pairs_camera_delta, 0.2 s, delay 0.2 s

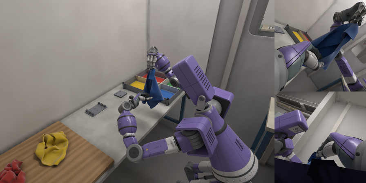R 104 -160 1143, -9 94 -33, -10 -34 -93, 0, tips 18 40 126, 21 54 127, 5 46 125, -12 47 122. L 97 40 1196, 98 1 18, 15 51 -84, 4, tips 16 -39 122, 21 -57 124, 4 -59 124, -12 -57 122. Base. Camera 1760, -2 -85 -52

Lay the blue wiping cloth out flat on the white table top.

R: thumb thumb_x=-1 thumb_y=+24 thumb_z=-9 index index_x=-1 index_y=-17 index_z=-6 middle middle_x=+0 middle_y=-4 middle_z=-2 ring ring_x=+0 ring_y=+0 ring_z=+0 | L: position x=+0 y=+0 z=+0 grip=+6 thumb thumb_x=+0 thumb_y=+6 thumb_z=+2 index index_x=+0 index_y=-4 index_z=+1 middle middle_x=+0 middle_y=+5 middle_z=+1 ring ring_x=+0 ring_y=+6 ring_z=+0 | base forward=+0 left=+0 turn_left=+0.0
